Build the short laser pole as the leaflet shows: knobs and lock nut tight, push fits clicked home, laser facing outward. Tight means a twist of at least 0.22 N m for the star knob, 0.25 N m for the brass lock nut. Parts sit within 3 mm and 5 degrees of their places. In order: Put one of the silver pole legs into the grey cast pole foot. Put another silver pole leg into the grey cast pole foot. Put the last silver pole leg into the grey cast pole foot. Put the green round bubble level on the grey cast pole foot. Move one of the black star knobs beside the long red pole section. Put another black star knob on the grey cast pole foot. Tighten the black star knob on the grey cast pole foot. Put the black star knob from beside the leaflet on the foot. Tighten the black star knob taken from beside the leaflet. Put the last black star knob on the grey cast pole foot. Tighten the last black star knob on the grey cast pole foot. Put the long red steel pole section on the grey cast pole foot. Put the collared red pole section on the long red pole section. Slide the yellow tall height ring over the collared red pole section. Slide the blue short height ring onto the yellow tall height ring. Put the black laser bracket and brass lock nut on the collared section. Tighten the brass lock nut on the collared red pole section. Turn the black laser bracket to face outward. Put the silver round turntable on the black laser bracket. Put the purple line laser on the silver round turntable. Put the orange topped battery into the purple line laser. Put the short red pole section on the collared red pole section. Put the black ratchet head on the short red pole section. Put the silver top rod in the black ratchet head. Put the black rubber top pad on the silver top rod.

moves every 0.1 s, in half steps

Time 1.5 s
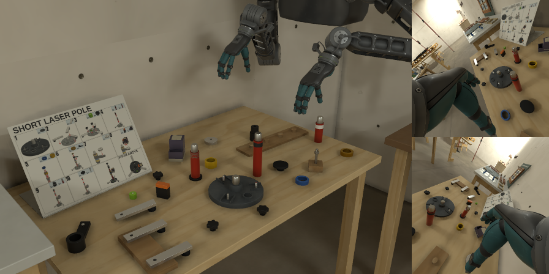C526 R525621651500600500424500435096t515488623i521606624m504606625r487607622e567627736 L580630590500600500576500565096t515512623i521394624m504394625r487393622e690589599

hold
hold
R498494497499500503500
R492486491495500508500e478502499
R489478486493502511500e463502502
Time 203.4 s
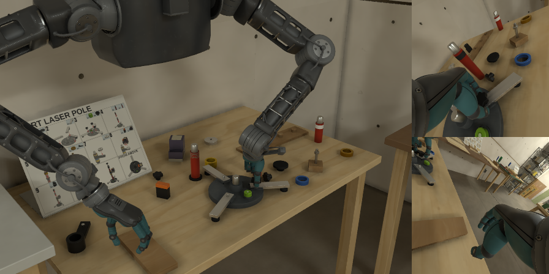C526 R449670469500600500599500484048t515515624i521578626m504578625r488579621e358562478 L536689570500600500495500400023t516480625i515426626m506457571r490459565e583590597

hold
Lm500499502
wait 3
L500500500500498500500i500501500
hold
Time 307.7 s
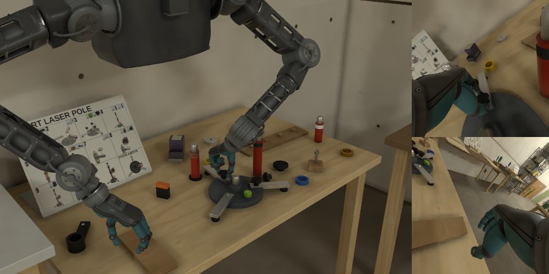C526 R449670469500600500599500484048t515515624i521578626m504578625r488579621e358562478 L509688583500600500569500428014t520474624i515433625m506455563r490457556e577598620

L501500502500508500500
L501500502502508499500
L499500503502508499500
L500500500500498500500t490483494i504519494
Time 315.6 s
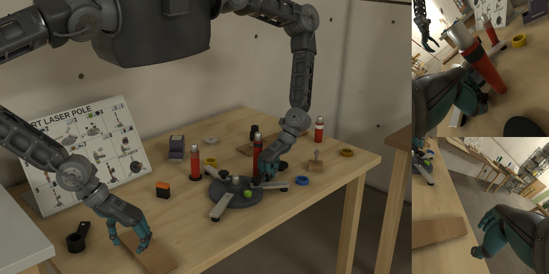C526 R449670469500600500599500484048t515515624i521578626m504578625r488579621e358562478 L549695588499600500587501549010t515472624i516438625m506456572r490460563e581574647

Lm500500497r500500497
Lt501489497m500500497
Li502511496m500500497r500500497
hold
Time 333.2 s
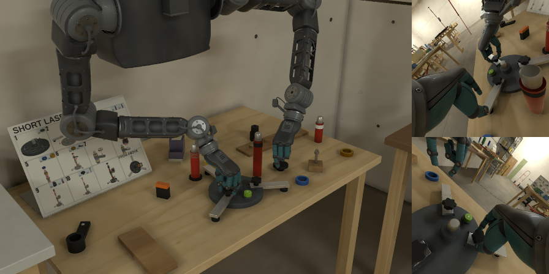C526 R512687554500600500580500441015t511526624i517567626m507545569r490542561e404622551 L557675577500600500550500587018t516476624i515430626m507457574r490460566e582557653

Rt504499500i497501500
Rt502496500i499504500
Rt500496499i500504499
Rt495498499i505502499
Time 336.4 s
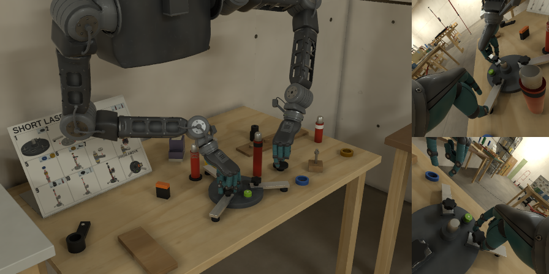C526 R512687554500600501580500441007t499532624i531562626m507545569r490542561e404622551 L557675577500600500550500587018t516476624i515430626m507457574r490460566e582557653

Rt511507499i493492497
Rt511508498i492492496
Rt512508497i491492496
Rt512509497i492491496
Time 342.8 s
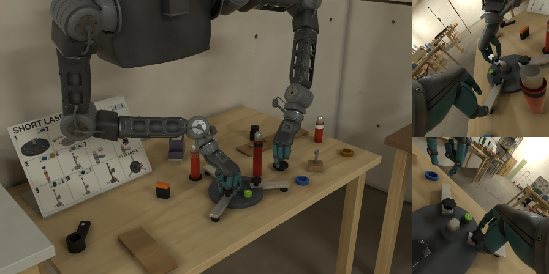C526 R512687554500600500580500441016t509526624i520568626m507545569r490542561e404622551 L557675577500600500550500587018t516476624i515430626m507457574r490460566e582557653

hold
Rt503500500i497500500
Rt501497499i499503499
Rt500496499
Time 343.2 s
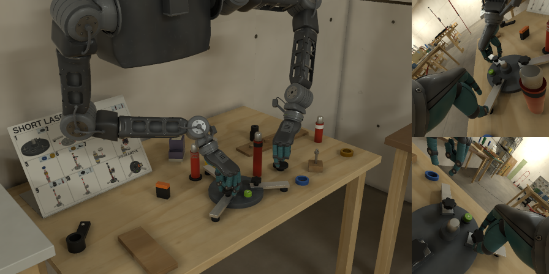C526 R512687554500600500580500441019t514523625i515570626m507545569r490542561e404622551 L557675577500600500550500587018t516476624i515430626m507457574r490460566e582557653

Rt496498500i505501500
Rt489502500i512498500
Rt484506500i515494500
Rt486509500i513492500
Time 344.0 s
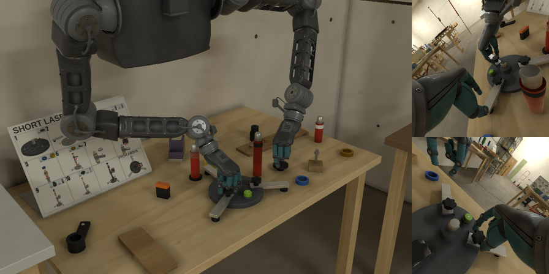C526 R512687554500600500580500441008t497531625i532563626m507545569r490542561e404622551 L557675577500600500550500587018t516476624i515430626m507457574r490460566e582557653

hold
Rt511508499i493490497
Rt512508499i492491497
Rt513508498i491491496
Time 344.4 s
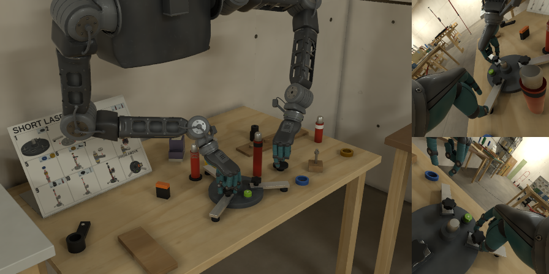C526 R512687554500600500580500441011t500529624i528564626m507545569r490542561e404622551 L557675577500600500550500587018t516476624i515430626m507457574r490460566e582557653

Rt514509498i492490496
Rt514510497i493489496
Rt513511497i494488497
Rt511512497i496488497
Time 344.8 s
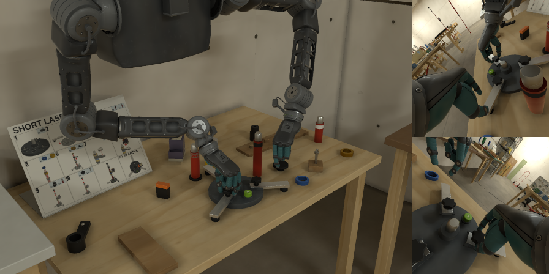C526 R512687553500600500580500441016t509525624i518568626m507545569r490542561e404622551 L557675577500600500550500587018t516476624i515430626m507457574r490460566e582557653

Rt506501500i497499500
Rt503498500i499502500
Rt503497500i500503500
Rt500498499i503502499
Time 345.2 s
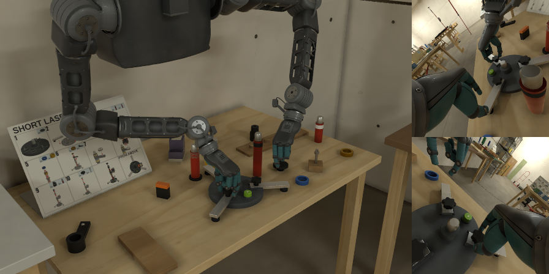C526 R512687554500600500580500441021t513522624i515571626m507545569r490542561e404622551 L557675577500600500550500587018t516476624i515430626m507457574r490460566e582557653

R501500502t492501499i509499499
Rt485505500i514495500
Rt484508500i515492500
Rt491509500i509492500
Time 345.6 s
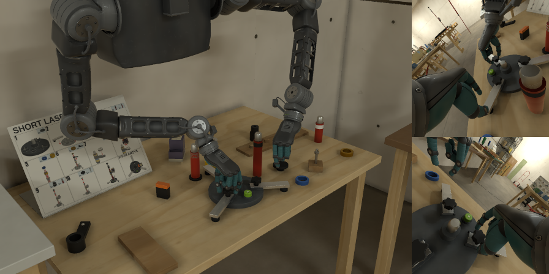C526 R512687554500600500580500441016t500525624i530567626m507545569r490542561e404622551 L557675577500600500550500587018t516476624i515430626m507457574r490460566e582557653

Rt500510500i501491499
Rt507511500i494489498
Rt509511499i493488497
Rt510508500i494491498
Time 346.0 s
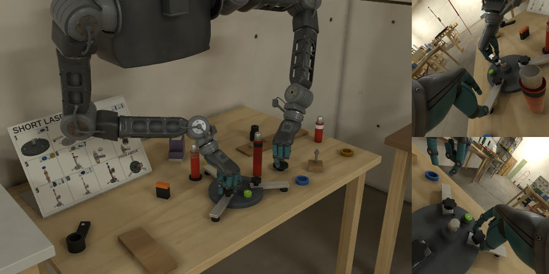C526 R512687554500600500580500441006t498532624i531561626m507545569r490542561e404622551 L557675577500600500550500587018t516476624i515430626m507457574r490460566e582557653

Rt510507499i494492497
Rt511507499i493492497
Rt512507498i492492496
Rt513508498i492492497
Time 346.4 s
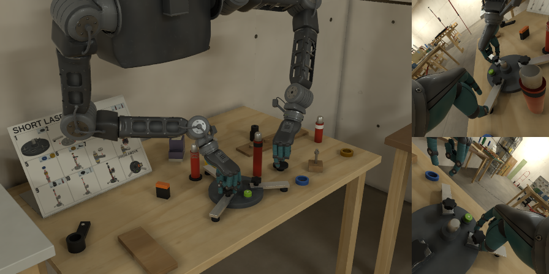C526 R512687554500600500580500441010t501529624i527564626m507545569r490542561e404622551 L557675577500600500550500587018t516476624i515430626m507457574r490460566e582557653

Rt513509498i492491497
Rt513511497i493490496
Rt512512497i495489497
Rt510513497i497488497
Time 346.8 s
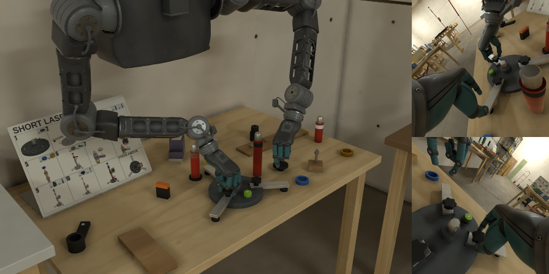C526 R512687554500600500580500441017t511525625i517568626m507545569r490542561e404622551 L557675577500600500550500587018t516476624i515430626m507457574r490460566e582557653

Rt504500500i498501500
Rt502497499i499504499
Rt500497499i501504499
Rt494499500i506501500
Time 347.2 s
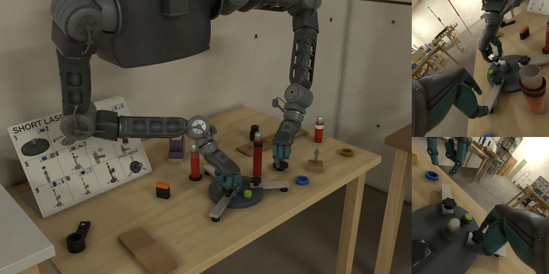C526 R512687554500600500580500441021t515522624i515571625m507545569r490542561e404622551 L557675577500600500550500587018t516476624i515430626m507457574r490460566e582557653

Rt487503500i512497500
Rt483507500i515493500
Rt488509500i512491500
Rt496509500i504492500
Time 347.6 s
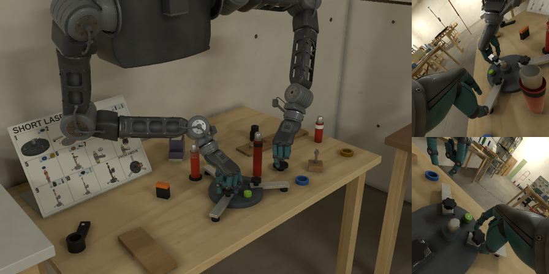C526 R512687554500600500580500441013t497527624i531565626m507545569r490542561e404622551 L557675577500600500550500587018t516476624i515430626m507457574r490460566e582557653

Rt505511500i497490499
Rt509512499i493488497
Rt510507500i494491498
hold
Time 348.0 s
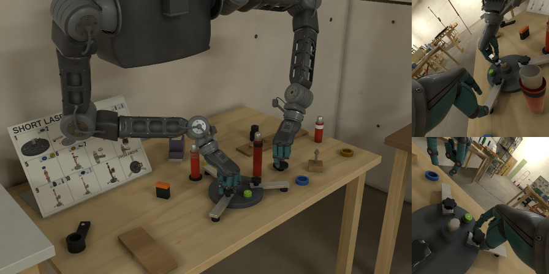C526 R512687554500600500580500441005t499533624i530561626m507545569r490542561e404622551 L557675577500600500550500587018t516476624i515430626m507457574r490460566e582557653

Rt511506499i494492497
Rt511506498i493493496
Rt512507498i492493496
Rt512508498i492492497
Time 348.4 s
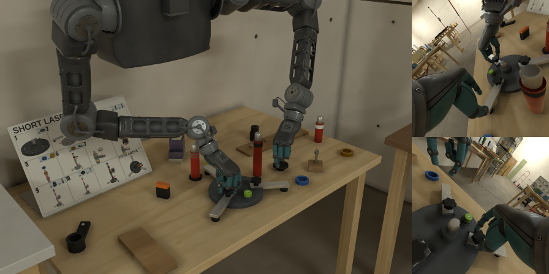C526 R512688554500600500580500441011t503529624i525565626m507545569r490542561e404622551 L557675577500600500550500587018t516476624i515430626m507457574r490460566e582557653

Rt513509497i493491497
Rt512510497i494490497
Rt510512497i496489497
Rt504500500i497500500
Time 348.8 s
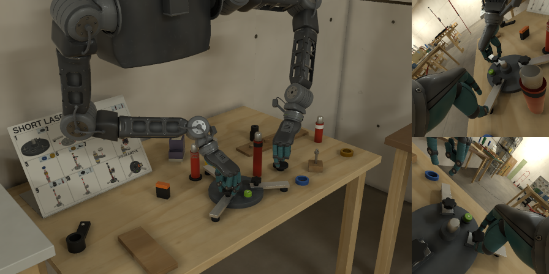C526 R512688554500600500580500441016t513525625i516567626m507545569r490542561e404622551 L557675577500600500550500587018t516476624i515430626m507457574r490460566e582557653

Rt502498500i499503500
Rt501496500i499504500
Rt497498499i503503499
Rt490501500i510500500
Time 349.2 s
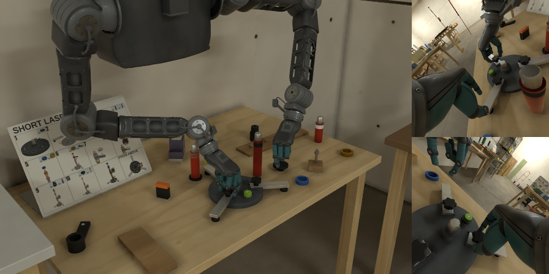C526 R512687554500600500580500441021t514522624i515571626m507545569r490542561e404622551 L557675577500600500550500587018t516476624i515430626m507457574r490460566e582557653

Rt484505500i515495500
Rt485508500i515492500
Rt492509499i507491499
Rt502510499i499490499
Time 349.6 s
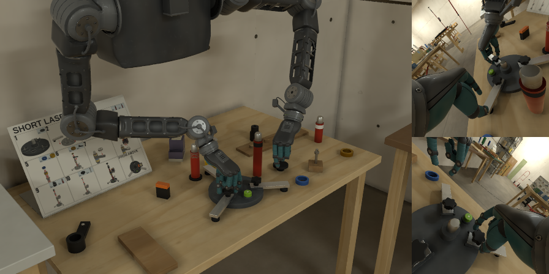C526 R512687554500600500580500441010t496529624i533564625m507545569r490542561e404622551 L557675577500600500550500587018t516476624i515430626m507457574r490460566e582557653

Rt508512499i494489498
Rt509511499i493489497
Rt509506500i494492498
Rt510506500
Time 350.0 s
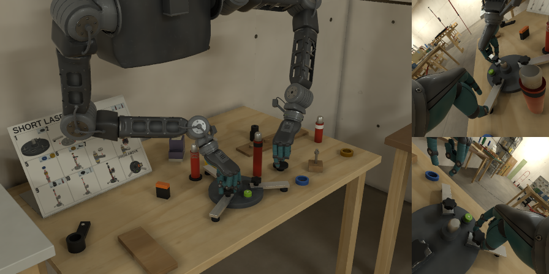C526 R512687554500600500580500441005t499533624i530561626m507545569r490542561e404622551 L557675577500600500550500587018t516476624i515430626m507457574r490460566e582557653

Rt512506499i494493497
Rt512507499i493493497
Rt513507498i492492497
Rt512508498i492491497
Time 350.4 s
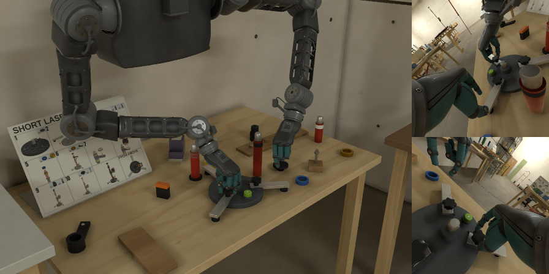C526 R512687554500600500580500441011t505528625i524565626m507545569r490542561e404622551 L557675577500600500550500587018t516476624i515430626m507457574r490460566e582557653

Rt512510497i493490497
Rt511511497i495490497
hold
Rt503498499i498502499
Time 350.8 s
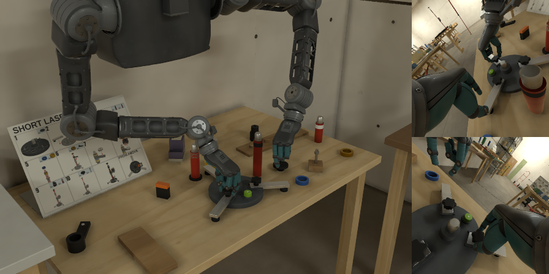C526 R512687554500600500580500441015t514525625i515567626m507545569r490542561e404622551 L557675577500600500550500587018t516476624i515430626m507457574r490460566e582557653

Rt501496499i499505499
Rt499496500i502504500
Rt492499500i507501500
Rt486503500i514497500
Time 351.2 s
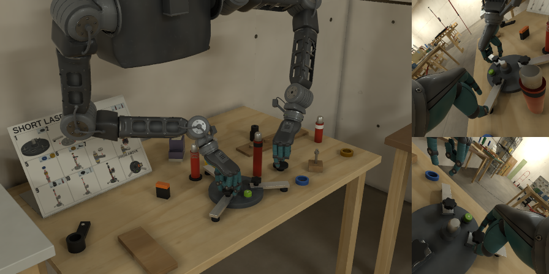C526 R512687554500600500580500441022t512521624i518571626m507545569r490542561e404622551 L557675577500600500550500587018t516476624i515430626m507457574r490460566e582557653

Rt484508500i515493500
Rt489509500i510492500
Rt498510500i502491500
Rt506511499i496489498
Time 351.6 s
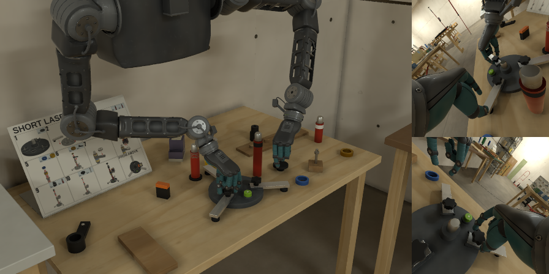C526 R512687554500600500580500441008t497531624i532563626m507545569r490542561e404622551 L557675577500600500550500587018t516476624i515430626m507457574r490460566e582557653

Rt509512499i493488497
Rt510507500i494491498
Rt510506500
Rt511506499i494492497
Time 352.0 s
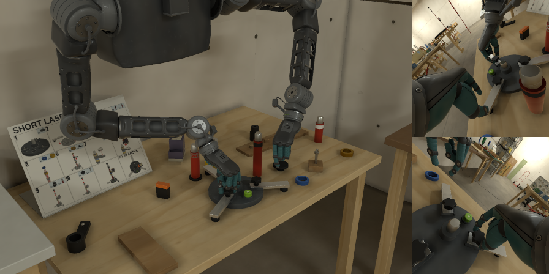C526 R512687554500600500580500441006t500532624i530561626m507545569r490542561e404622551 L557675577500600500550500587018t516476624i515430626m507457574r490460566e582557653

R500502500t511507498i492492496
Rt512507498i492492496
Rt512508498i492492497
Rt512510497i493491497
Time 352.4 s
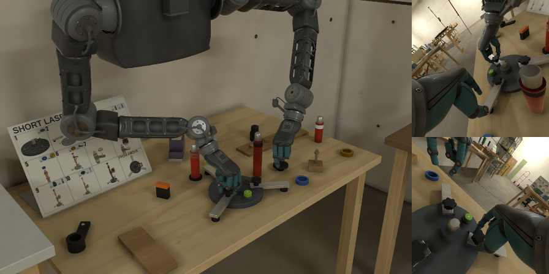C526 R512688554500600500580500441013t506527624i523565626m507545569r490542561e404622551 L557675577500600500550500587018t516476624i515430626m507457574r490460566e582557653

Rt511511497i494490497
Rt509512497
Rt504499500i497501500
Rt502497500i499504500
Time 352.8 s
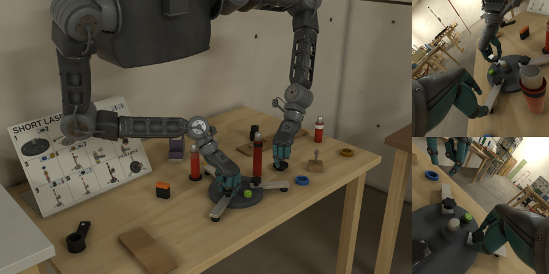C526 R512688554500600500580500441016t514525625i515567626m507545569r490542561e404622551 L557675577500600500550500587018t516476624i515430626m507457574r490460566e582557653

Rt501496500i500505500
Rt496498500i505503500
Rt488501500i511499500
Rt483506500i515494500
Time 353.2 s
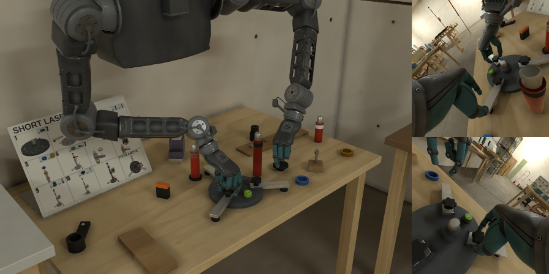C526 R512688554500600500580500441021t509522625i521571626m507545569r490542561e404622551 L557675577500600500550500587018t516476624i515430626m507457574r490460566e582557653

Rt485508499i513492499
Rt495509499i506491499
Rt504511499i498490498
Rt509512499i494488498
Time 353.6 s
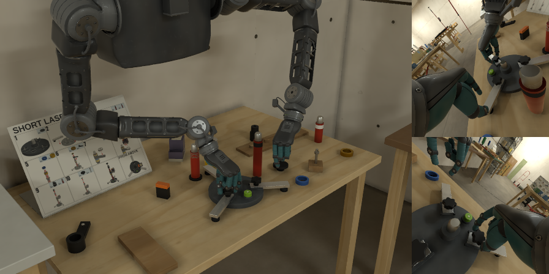C526 R512688554500600500580500441006t498532624i532561625m507545569r490542561e404622551 L557675577500600500550500587018t516476624i515430626m507457574r490460566e582557653

Rt510508500i493491498
Rt510507500
Rt510507499i493492497
Rt511507499i494492497
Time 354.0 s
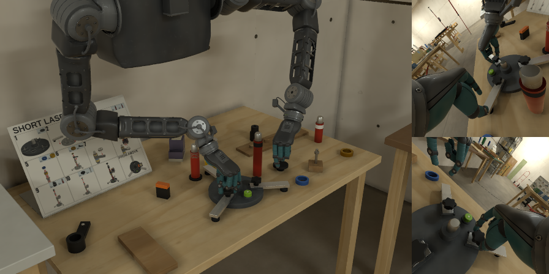C526 R512687554500600500580500441008t501530624i529563626m507545569r490542561e404622551 L557675577500600500550500587018t516476624i515430626m507457574r490460566e582557653

Rt512508498i493492497
Rt512508498i493491497
Rt512509497i492491496
Rt511511497i493490497
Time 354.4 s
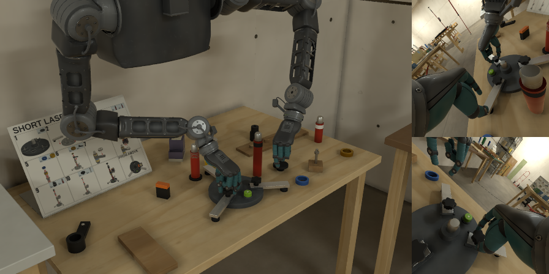C526 R512688554500600500580500441014t508526625i521566626m507545569r490542561e404622551 L557675577500600500550500587018t516476624i515430626m507457574r490460566e582557653

Rt510512497
Rt504500500i497500500
Rt502498500i499502500
Rt501496499i499504499
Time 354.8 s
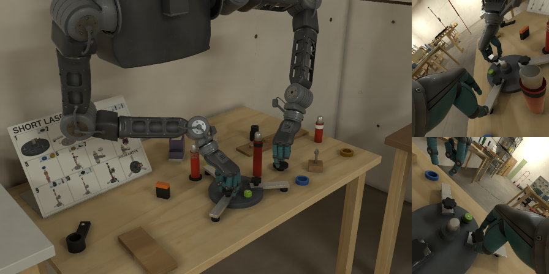C526 R512688554500600500580500441018t514524625i515569626m507545569r490542561e404622551 L557675577500600500550500587018t516476624i515430626m507457574r490460566e582557653

Rt498497499i502503499
Rt491500500i508501500
Rt485504500i515496500
Rt484508500i515492500
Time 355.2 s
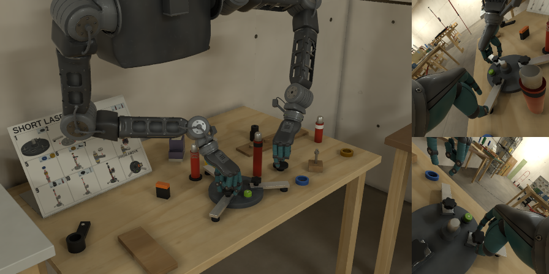C526 R512688554500600500580500441020t506523624i524570626m507545569r490542561e404622551 L557675577500600500550500587018t516476624i515430626m507457574r490460566e582557653

Rt491509500i509492500
Rt500510500i501491499
Rt507512499i494489498
Rt510512499i493488497
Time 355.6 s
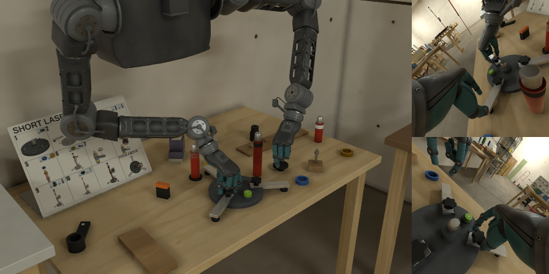C526 R512688554500600500580500441006t498532624i532562626m507545569r490542561e404622551 L557675577500600500550500587018t516476624i515430626m507457574r490460566e582557653

Rt511507500i494491498
Ri494491497
Rt511507499i493491497
Rt511508498i492491497
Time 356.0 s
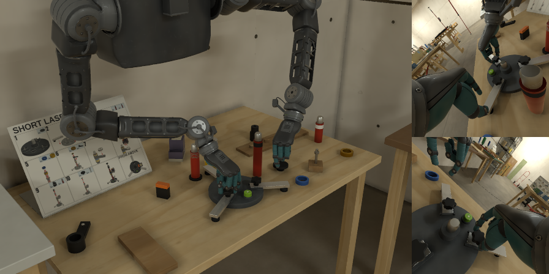C526 R512687554500600500580500441009t501530625i529563626m507545569r490542561e404622551 L557675577500600500550500587018t516476624i515430626m507457574r490460566e582557653

Rt512508497i492491496
Rt512509497i492491496
Rt511511497i493490497
Rt510512497i495489497
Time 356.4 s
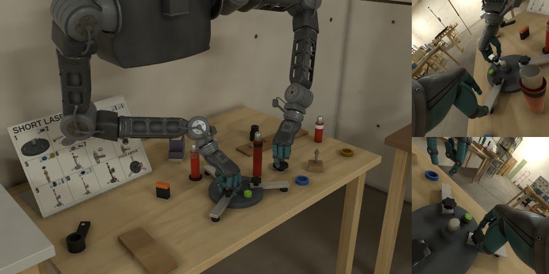C526 R512688554500600500580500441015t510526624i519567626m507545569r490542561e404622551 L557675577500600500550500587018t516476624i515430626m507457574r490460566e582557653

Rt508512497
Rt503499500i498501500
Rt501496500i499504500
Rt499496500i500504500
